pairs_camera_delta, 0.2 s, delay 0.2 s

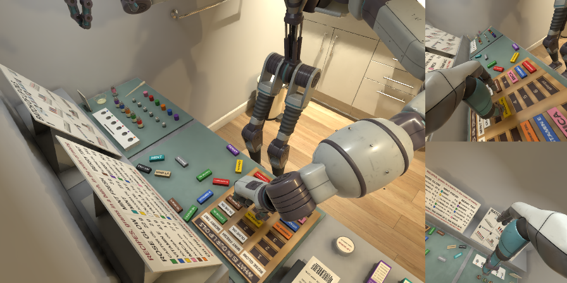R -267 -335 673, 5 70 72, -71 53 -47, 119, tips 21 -13 152, 30 130 154, 6 130 155. L 113 199 780, 5 69 72, 67 51 -54, 26, tips 21 -25 153, 22 -90 154, 9 -54 92. Camera 782, -4 -70 -71

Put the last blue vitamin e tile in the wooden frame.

R: position x=+0 y=-1 z=+0 rotation rx=-0.1 ry=+0.0 rz=+0.0 | L: position x=-103 y=-39 z=+43 rotation rx=+0.0 ry=-0.2 rz=+0.2 grip=-4 thumb thumb_x=+0 thumb_y=-3 thumb_z=+0 index index_x=+0 index_y=+5 index_z=+0 middle middle_x=+0 middle_y=+0 middle_z=+1
